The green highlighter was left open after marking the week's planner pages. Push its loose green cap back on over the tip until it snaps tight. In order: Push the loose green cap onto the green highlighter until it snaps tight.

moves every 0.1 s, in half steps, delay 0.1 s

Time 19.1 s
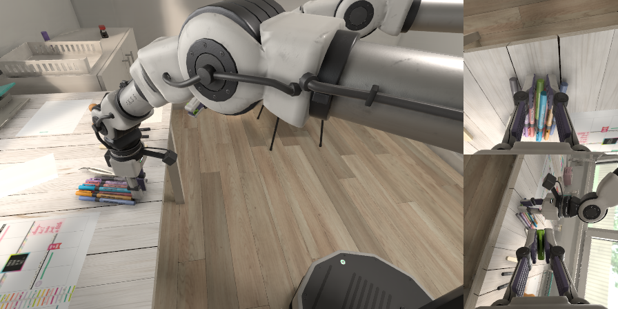C542 R477577384446537424476407471009e571522397 L444614346495600500495500400016e504517310

hold
L503500498499500503492
L503500498499500503492
L503500498500500500493
L503500498500500500495
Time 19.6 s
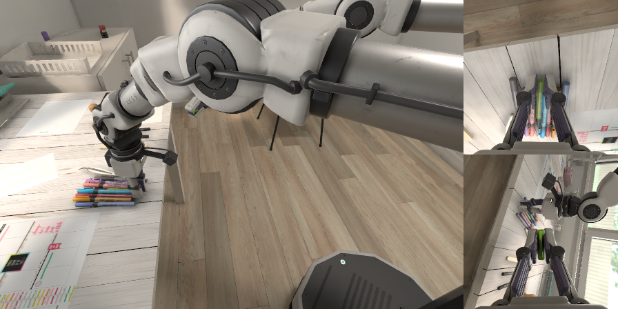C542 R477578384446537424476407471009e571522397 L444614346494600500495500400010e504517310

L503500498500500500495
L504500500500500500495
L504498500
L503494501
L505488504
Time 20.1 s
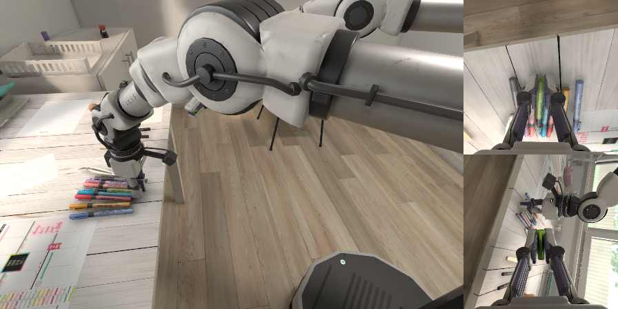C542 R477578384446537424476407471009e571522397 L444614346495600500495500400009e504517310

L504482510
L506478513
L505472511
L505466509
L504456502
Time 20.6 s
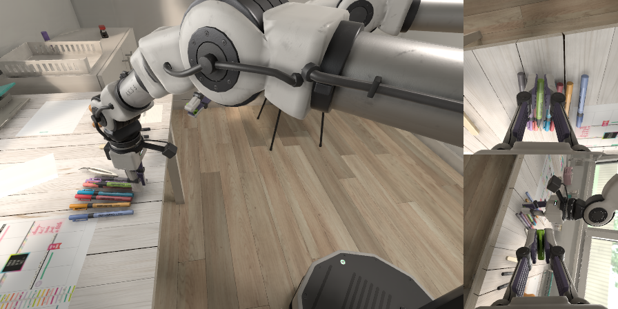C542 R477577384446537424476407471009e571521397 L444610348495600500495500400009e504515311

L504452500
L504466500
L504484500
hold
hold
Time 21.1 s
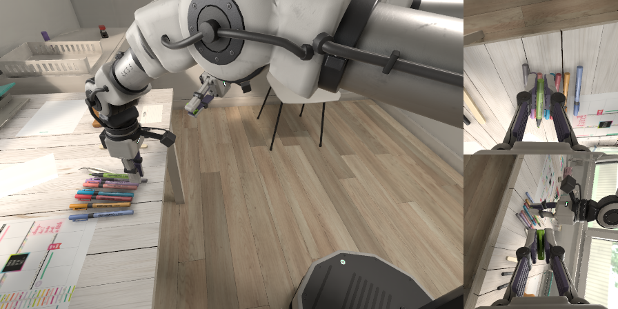C542 R477577384446537424476407471009e571521397 L444603349495600500495500400009e505509311

L514486496501508502500
L529472494502518503500
L554460493502528503500
L576456491502534503500
L594458489501536502500
